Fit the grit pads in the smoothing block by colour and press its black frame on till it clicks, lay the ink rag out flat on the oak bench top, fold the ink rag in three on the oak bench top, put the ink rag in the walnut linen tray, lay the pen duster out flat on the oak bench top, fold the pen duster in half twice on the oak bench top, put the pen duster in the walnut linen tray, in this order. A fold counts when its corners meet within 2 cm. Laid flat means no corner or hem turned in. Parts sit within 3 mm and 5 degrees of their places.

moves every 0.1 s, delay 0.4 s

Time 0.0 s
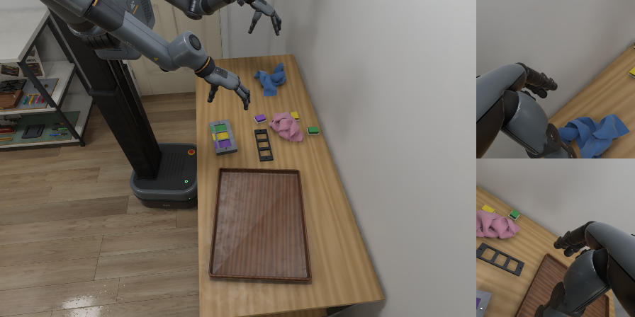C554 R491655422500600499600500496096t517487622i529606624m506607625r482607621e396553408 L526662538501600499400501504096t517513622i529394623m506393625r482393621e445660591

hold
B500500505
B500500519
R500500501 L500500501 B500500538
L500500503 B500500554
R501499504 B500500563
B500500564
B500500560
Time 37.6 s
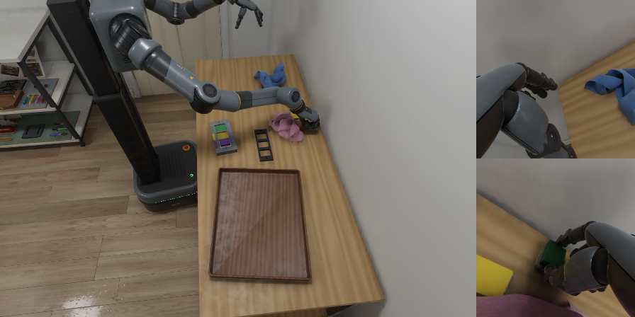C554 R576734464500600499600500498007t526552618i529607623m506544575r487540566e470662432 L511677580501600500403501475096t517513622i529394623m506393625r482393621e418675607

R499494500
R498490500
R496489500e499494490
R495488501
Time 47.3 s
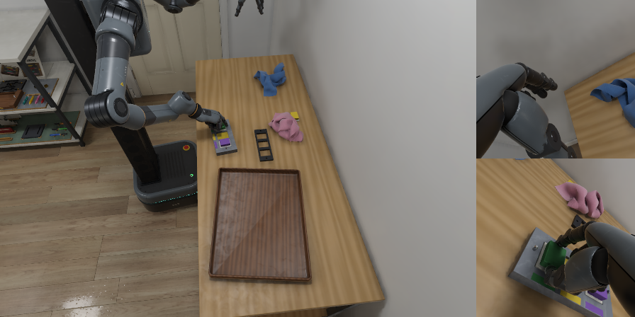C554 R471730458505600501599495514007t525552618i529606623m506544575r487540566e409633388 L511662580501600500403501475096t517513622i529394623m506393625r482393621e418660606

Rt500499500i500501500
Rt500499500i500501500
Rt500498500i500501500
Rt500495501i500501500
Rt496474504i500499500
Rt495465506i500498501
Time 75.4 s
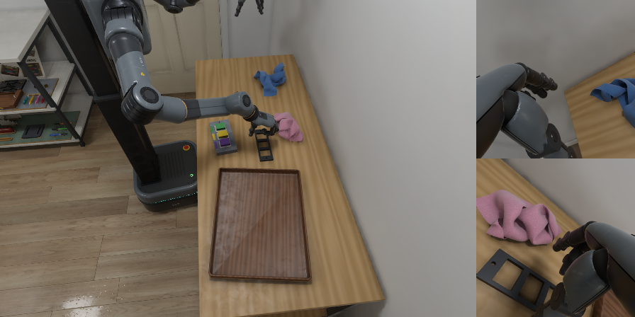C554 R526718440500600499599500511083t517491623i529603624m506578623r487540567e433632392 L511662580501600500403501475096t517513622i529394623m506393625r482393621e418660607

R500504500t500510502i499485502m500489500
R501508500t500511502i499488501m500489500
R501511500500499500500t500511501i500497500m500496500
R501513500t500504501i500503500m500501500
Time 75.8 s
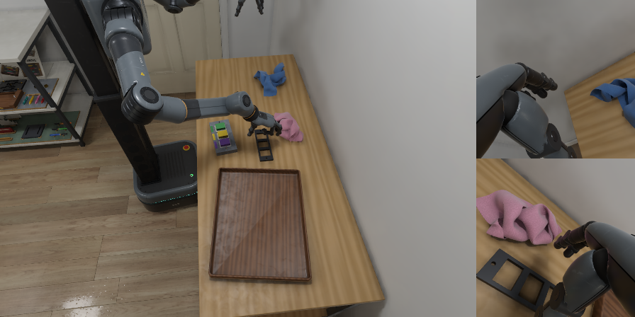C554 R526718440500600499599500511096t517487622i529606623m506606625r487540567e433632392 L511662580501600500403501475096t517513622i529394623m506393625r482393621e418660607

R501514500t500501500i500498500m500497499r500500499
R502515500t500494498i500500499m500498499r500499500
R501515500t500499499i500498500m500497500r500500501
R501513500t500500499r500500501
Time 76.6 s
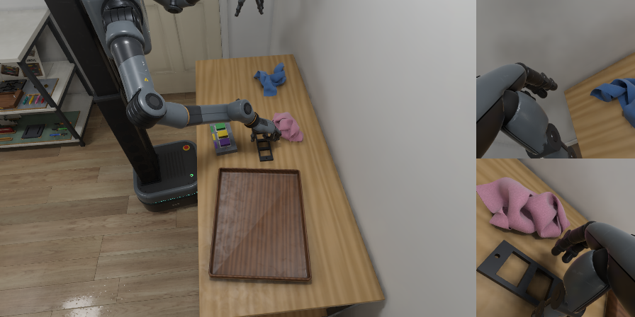C554 R527727440500600499599500512078t517498624i528593625m506592624r487540567e433639395 L511662580501600500403501475096t517513622i529394623m506393625r482393621e418660607

Rt500503500i500498500m500498500
Rt500496499i500502500m500503500r500500501
R500501500
R500502500
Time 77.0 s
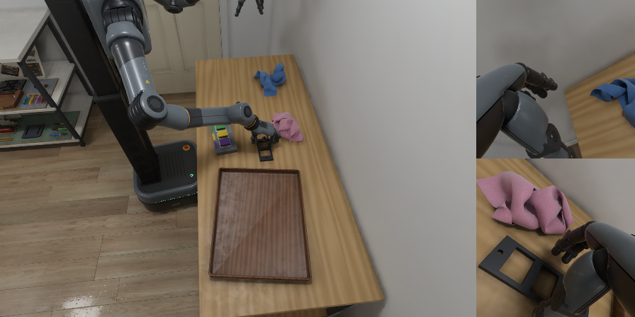C554 R527730440500600499599500512072t517503624i528592625m506590625r487540567e433642396 L511662580501600500403501475096t517513622i529394623m506393625r482393621e418660607

R500504500
R500506500e503501502
R500507500
R500507500
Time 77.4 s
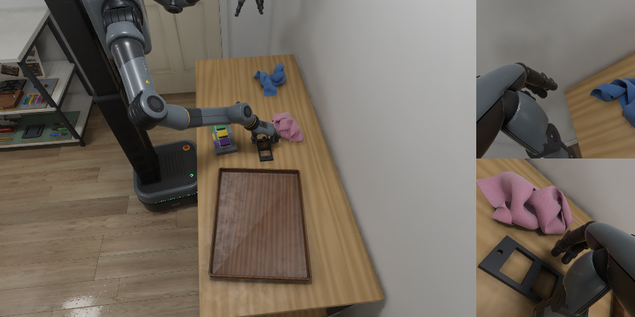C554 R527730440500600499599500511072t517503624i528591625m506591624r487540567e433642396 L511662580501600500403501475096t517513622i529394623m506393625r482393621e418660607

R500507500
R500505500
R500503500
hold
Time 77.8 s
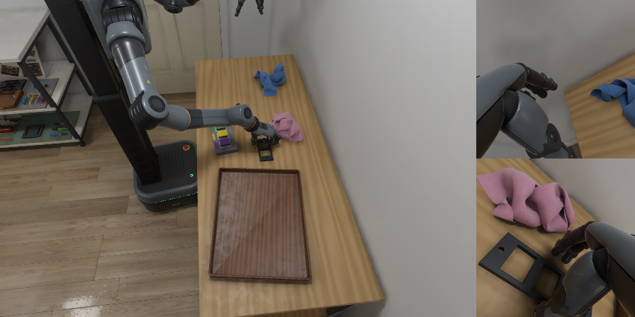C554 R527733440500600499599500512073t517502623i528591625m506591624r487540567e434643396 L511662580501600500403501475096t517513622i529394623m506393625r482393621e418660607

hold
Rt500506500i500497499m500495500
R500501500
Rt500506500i500496500m500495500
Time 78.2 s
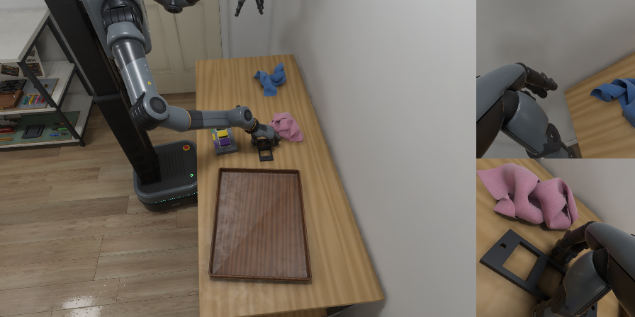C554 R527735440501600499599500512073t517502623i528591625m506591624r487540567e434644397 L511662580501600500403501475096t517513622i529394623m506393625r482393621e418660607

Rt500506500i499494500m500495500
Rm500495500
Rt500505500i500495500m500495500
Rt500505500i499495500m500495500
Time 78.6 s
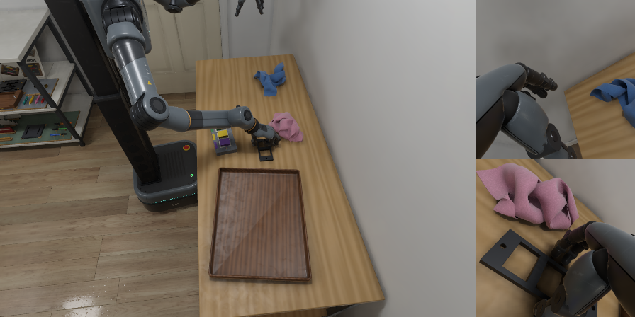C554 R527735440501600499599499512066t517506623i527588624m506588624r487540567e434645397 L511662580501600500403501475096t517513622i529394623m506393625r482393621e418660607

Rt500505500i500495500m500495500
Rt500500501i500500501m500495500
Rt500509500i500497500m500497500r500500499
R499499500t501519498i499493499m500494499r500500497
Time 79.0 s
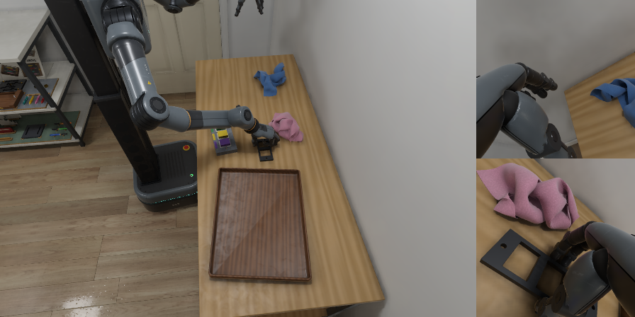C554 R527735440500600499599500512057t517509623i527582625m506583624r487540567e434644397 L511662580501600500403501475096t517513622i529394623m506393625r482393621e418660607

R499496500t502527496i499489498m500491498
R500493500t502525496i499488498m500490497r500500497
R500490500t502525496i499486498m500487497r500500497
R499487500r500500497
R497485501r500500497
R495485502
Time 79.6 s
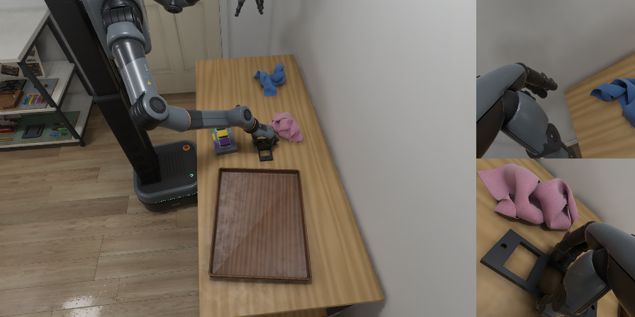C554 R527734440500600499599500512053t517512624i527581625m506581625r487540564e434644397 L511662580501600500403501475096t517513622i529394623m506393625r482393621e418660607

R493486502r500501497
R490487502
R487488503
R484490504500499501500r500501498
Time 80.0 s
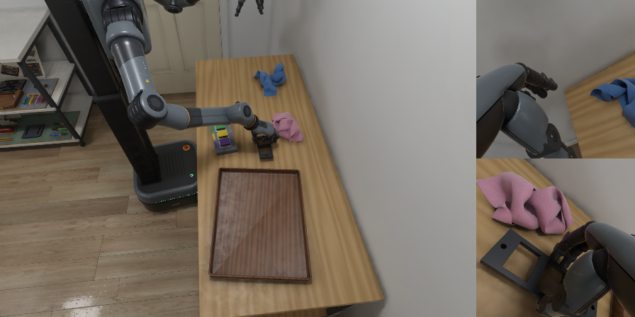C554 R526729441500600499599500511052t517511624i527580624m506580624r487540561e433640395 L511662580501600500403501475096t517513622i529394623m506393625r482393621e418660607

R481491505
R479493505500498500500
R478494505
R477495505500498500500
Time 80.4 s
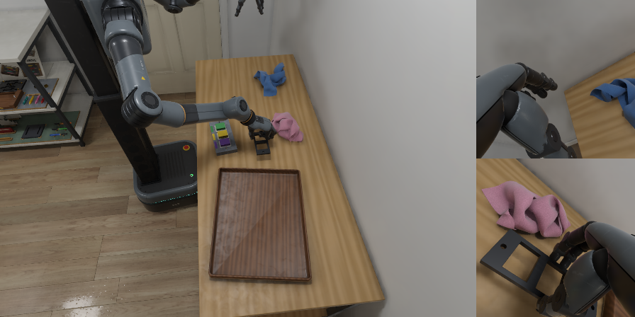C554 R522723441501600499599500512052t517511624i527580624m506580624r487541558e431636392 L511662580501600500403501475096t517513622i529394623m506393625r482393621e418660607

R477496506500497500500
R477498506
R478499505500498501500e491491496
R478499505500498501500
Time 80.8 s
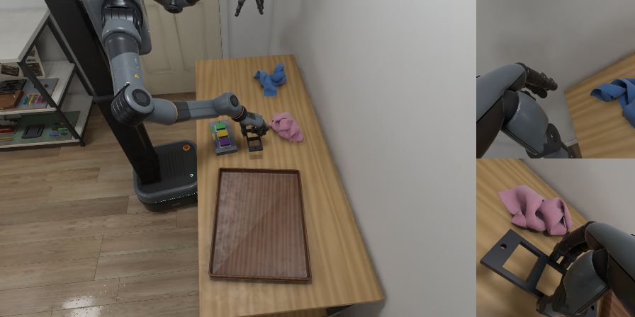C554 R513720443500600499599500514052t517511624i527580624m506580624r487542556e426631389 L511662580501600500403501475096t517513622i529394623m506393625r482393621e418660607

R479500505500498500500
R479500505500498500500
R479500505
R479501505500498500500
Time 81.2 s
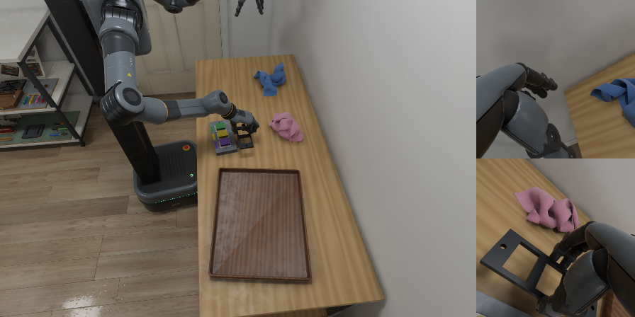C554 R503719446500600499599500517052t517511624i527580624m506580624r487542556e421627387 L511662580501600500403501475096t517513622i529394623m506393625r482393621e418660607

R481502505e491497499
R482502504500498500500
R484502503
R486502503501499500500
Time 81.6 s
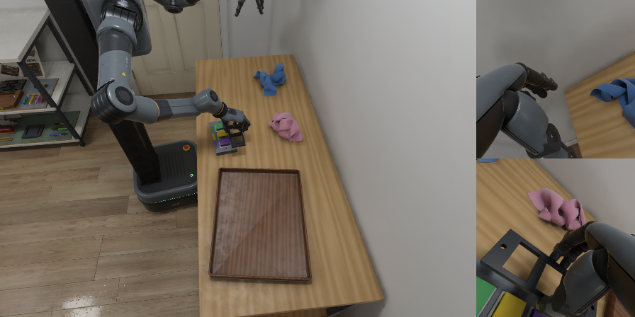C554 R494719448500600499598500520052t516511624i527580624m506580624r487542556e416626386 L511662580501600500403501475096t517513622i529394623m506393625r482393621e418660607

R488502503
R490503503500499500500
R493502502
R495502501
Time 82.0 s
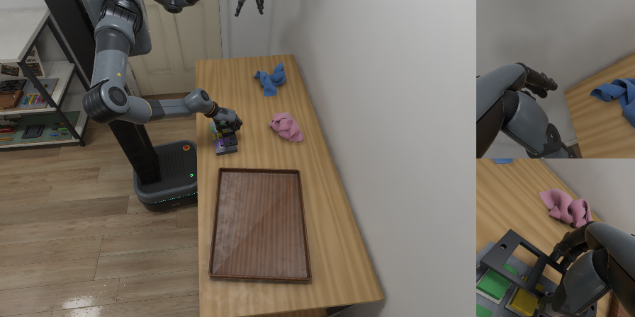C554 R486720449501600499597500522052t516511624i527580624m506580624r487542556e412625386 L511662580501600500403501475096t517513622i529394623m506393625r482393621e418660606

R496501501
hold
hold
hold
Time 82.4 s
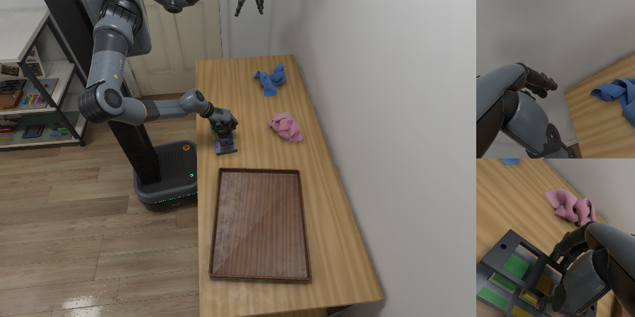C554 R482721450501600500597499523052t516511624i527580624m506580624r487542556e409626386 L511662580501600500403501475096t517513622i529394623m506393625r482393621e418660607

R501501500500499501500
R501502500499499502500
R501504500499500502500
R501505500499500502500
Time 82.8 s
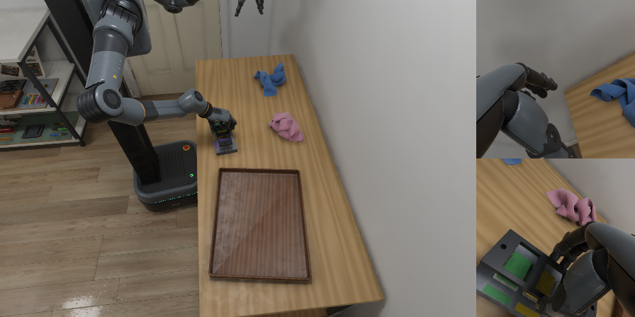C554 R481721450501600500597499523052t516511624i527580624m506580624r487542556e408626386 L511662580501600500403501475096t517513622i529394623m506393625r482393621e418660607

R500506500499500501500
R500505500
R500504500
R500503500
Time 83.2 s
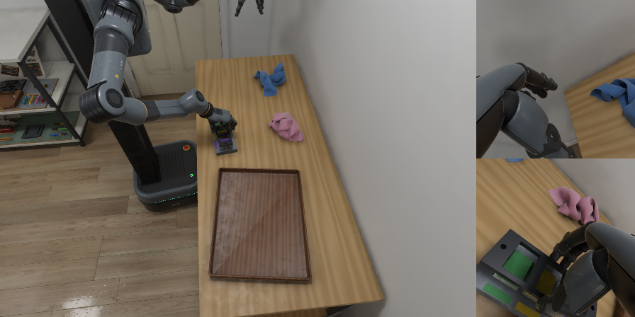C554 R481722450499600499597502524052t516511624i527580624m506580624r487542556e410626386 L511662580501600500403501475096t517513622i529394623m506393625r482393621e418660607

R500502501
hold
Rt503526496m500489498r500501500
hold
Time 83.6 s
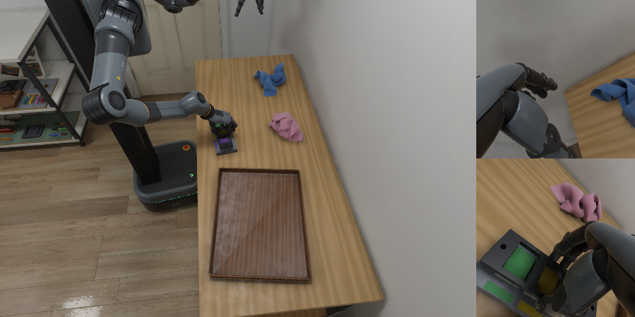C554 R481725450498600498597503524052t516511624i527580624m506580624r487542556e410628386 L511662580501600500403501475096t517513622i529394623m506393625r482393621e418660607

hold
hold
R500500499
R500502499500501500500t501517496i499489499m500489498
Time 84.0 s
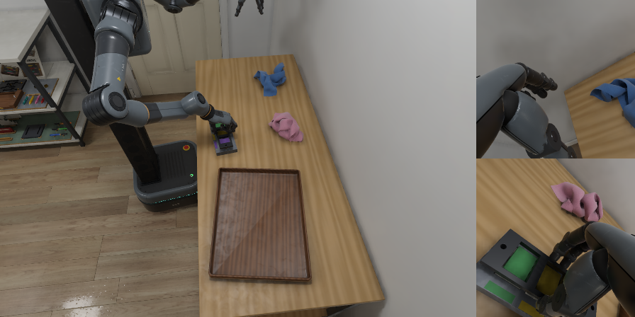C554 R481725451498600498597503524052t517511624i527580624m506580624r486543556e410629387 L511662580501600500403501475096t517513622i529394623m506393625r482393621e418660607

Rt500510497i499491499m500490498
R500503500t500508498i499491499m500491499
R500503500t500506498i499493499m500493499
R500503500t500504500
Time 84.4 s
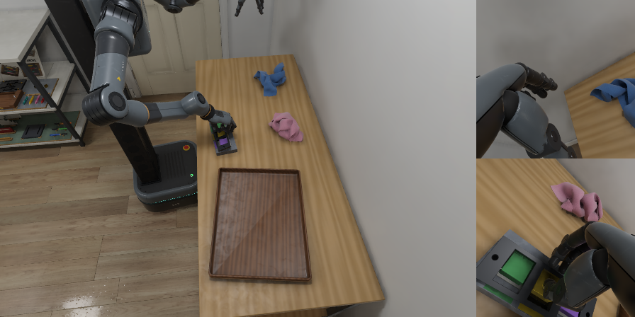C554 R482725450498600498597503524016t519536620i525568623m506569622r486543556e410629387 L511662580501600500403501475096t517513622i529394623m506393625r482393621e418660607

R500505500t499500501i500497500m500498501
R499506499t499496502i500500501m500500502r500499502
R499507499t499492503i500502501m500503502r500499503
R499508498m500502501r500499504
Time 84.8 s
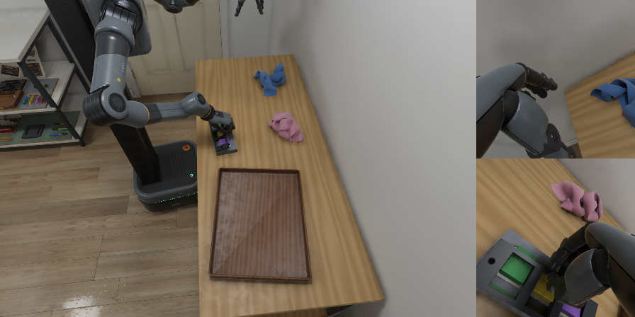C554 R482726451498600498597502523000t519543618i525559622m506559621r486543556e410630387 L511662580501600500403501475096t517513622i529394623m506393625r482393621e418660607

R499509498t500497501i500501501m500499500r500499503
R498508498t501502500i500502502r500499503
Rt500501500i500500501
R497508498499500501500t500503500i500500501m500498500
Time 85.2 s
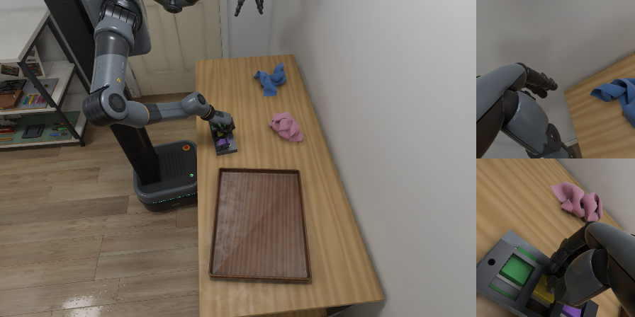C554 R482726451499600498597502523006t518537621i525558623m506560623r487542559e410631387 L510662580501600500403501475096t517513622i529394623m506393625r482393621e418660607

Rt500504499i500499500r500500499
hold
R497506498t500501500m500500499r500500499
R497503498t500499500i500501500m500501500r500500501
R498500498t500498500i500501500m500502500
R498497498500500500500t500497500i500502500m500503500
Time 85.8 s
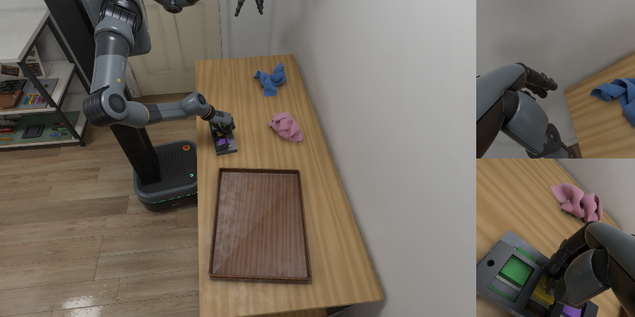C554 R482726451499600498597501523004t518537622i524557623m506558623r487541562e410631387 L510662580501600500403501475096t517513622i529394623m506393625r482393621e418660607

R497495498501500499500t500496500i500503500m500504500
R497496499501500498500t500493501i501507501m500507501r500500501
Rt500486501i501513501m500513501r500500502
R500499500t500481501i502518501m500517501r500499503
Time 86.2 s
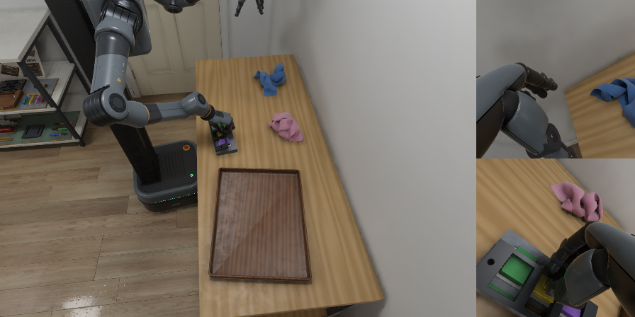C554 R482726451498600498597502523007t517536622i525559623m506560623r487541562e410630387 L511662580501600500403501475096t517513622i529394623m506393625r482393621e418660607

Rt500479501i502520501m500519501r500499503
Rt499479501i502519501m500518501
Rt500483501i502518500m500518500
Rt500483500i501515501m500518500r500500501
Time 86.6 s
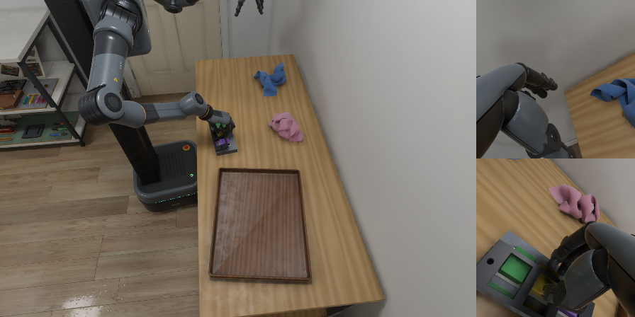C554 R481724450500600499597500523028t517525623i526569624m506571624r487541564e407629387 L511661580501600500403501475096t517513622i529394623m506393625r482393621e418660607

Rt500485498i501515498m500516499
hold
hold
Rm500501500
